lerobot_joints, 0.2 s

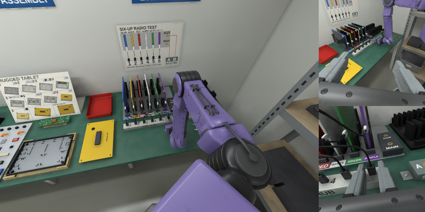R joints 99 29 -2 111 -143 -104 32, 457 -457 848, 81 -51 -30, -53 -85 0, 27. L joints 149 108 41 127 -14 -76 128, 383 216 1187, 13 -95 -29, -98 -8 -18, 94. Torso joints 818. Base. Head -42 47. Camera 109 -54 1534, 50 -46 -73, -67 -74 0
{"right_j1.pos": 98.6, "right_j2.pos": 28.6, "right_j3.pos": -2.1, "right_j4.pos": 111.0, "right_j5.pos": -143.3, "right_j6.pos": -104.4, "right_j7.pos": 31.7, "right_grip.pos": 29, "left_j1.pos": 149.1, "left_j2.pos": 107.9, "left_j3.pos": 40.6, "left_j4.pos": 127.3, "left_j5.pos": -14.0, "left_j6.pos": -76.4, "left_j7.pos": 128.2, "left_grip.pos": 100, "t1.pos": 817.9, "forward.pos": 0.0, "left.pos": 0.0, "turn_left.pos": 0.0, "pan.pos": -42.3, "tilt.pos": 46.9}

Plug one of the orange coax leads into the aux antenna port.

{"right_j1.pos": 99.2, "right_j2.pos": 29.6, "right_j3.pos": -1.8, "right_j4.pos": 114.2, "right_j5.pos": -142.2, "right_j6.pos": -108.3, "right_j7.pos": 32.8, "right_grip.pos": 29, "left_j1.pos": 149.1, "left_j2.pos": 107.9, "left_j3.pos": 40.6, "left_j4.pos": 127.4, "left_j5.pos": -14.0, "left_j6.pos": -76.4, "left_j7.pos": 128.2, "left_grip.pos": 100, "t1.pos": 818.0, "forward.pos": 0.0, "left.pos": 0.0, "turn_left.pos": 0.0, "pan.pos": -42.2, "tilt.pos": 47.0}
